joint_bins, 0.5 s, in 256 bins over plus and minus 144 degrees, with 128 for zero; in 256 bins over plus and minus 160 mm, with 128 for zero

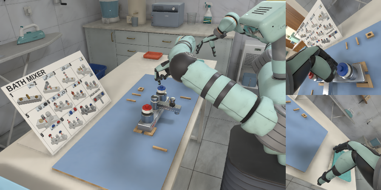R joints 140 132 -98 131 -122 97 -170, 404 -428 189, 0 0 -100, 98 -20 0, 81, tips 13 -10 103, 20 89 104, 6 90 105. L joints 128 18 -84 76 121 -123 154, 550 -91 141, 0 0 -100, -87 -50 0, 0, tips 18 -38 68, 13 -48 107, 5 -37 62. Torso joints 130. Base. Camera 264 759 587, 36 -79 -50, -92 -40 -3

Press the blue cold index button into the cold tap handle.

128 128 128 128 128 128 128 255 128 128 128 128 128 128 128 128 128 128 128 128 128 128 128 128 0 128 128 128 129 134 126 128 128 128 128 128 128 128
